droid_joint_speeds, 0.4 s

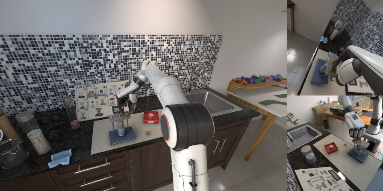R joints 4 21 71 6 101 -116, 639 99 196, 0 0 -100, 21 98 0, 13, tips 22 42 176, 22 91 178, 9 62 105, -14 57 93, -30 56 84. Torso joints 430. Camera 31 136 618, 86 -20 -46, -23 -97 0

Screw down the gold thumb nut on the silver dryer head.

[0.00, -0.02, 0.02, 0.01, -0.04, 0.05, 1.00, 0.003, 0.037, -0.010, 0.005, -0.035, -0.012, 0.001, 0.001, -0.017, 0.000, 0.001, -0.013, 0.002, 0.003, -0.013, 0.000]
